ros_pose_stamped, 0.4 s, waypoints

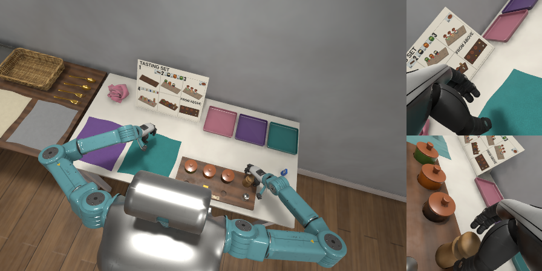R 376 -345 936, 0 0 -100, 82 58 0, 62, tips 15 8 125, 21 85 126, 4 85 126. L 467 217 982, 0 0 -100, -94 33 0, 41, tips 15 -19 124, 21 -74 125, 4 -75 125. Base. Camera -17 -52 2051, 46 0 -89, 18 -98 10
right_pose: {position: {x: 0.3761, y: -0.3451, z: 0.9362}, orientation: {x: 0.461, y: 0.888, z: 0.001, w: 0.001}}
right_gripper: {position: 0.0620}
right_thumb: {thumb_x: 0.0148, thumb_y: 0.0082, thumb_z: 0.1247}
right_index: {index_x: 0.0212, index_y: 0.0851, index_z: 0.1256}
right_middle: {middle_x: 0.0036, middle_y: 0.0854, middle_z: 0.1256}
left_pose: {position: {x: 0.4673, y: 0.2170, z: 0.9822}, orientation: {x: -0.577, y: 0.817, z: 0.000, w: 0.002}}
left_gripper: {position: 0.0406}
left_thumb: {thumb_x: 0.0152, thumb_y: -0.0188, thumb_z: 0.1244}
left_index: {index_x: 0.0213, index_y: -0.0741, index_z: 0.1254}
left_middle: {middle_x: 0.0041, middle_y: -0.0748, middle_z: 0.1248}
base: {forward: 0.0000, left: 0.0000, turn_left: 0.000}

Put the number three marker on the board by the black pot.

right_pose: {position: {x: 0.3761, y: -0.3451, z: 0.9462}, orientation: {x: 0.461, y: 0.888, z: 0.001, w: 0.001}}
right_gripper: {position: 0.0628}
right_thumb: {thumb_x: 0.0150, thumb_y: 0.0084, thumb_z: 0.1247}
right_index: {index_x: 0.0212, index_y: 0.0856, index_z: 0.1256}
right_middle: {middle_x: 0.0044, middle_y: 0.0858, middle_z: 0.1257}
left_pose: {position: {x: 0.4673, y: 0.2168, z: 0.9820}, orientation: {x: -0.577, y: 0.817, z: 0.000, w: 0.002}}
left_gripper: {position: 0.0402}
left_thumb: {thumb_x: 0.0155, thumb_y: -0.0189, thumb_z: 0.1244}
left_index: {index_x: 0.0214, index_y: -0.0749, index_z: 0.1254}
left_middle: {middle_x: 0.0041, middle_y: -0.0753, middle_z: 0.1249}
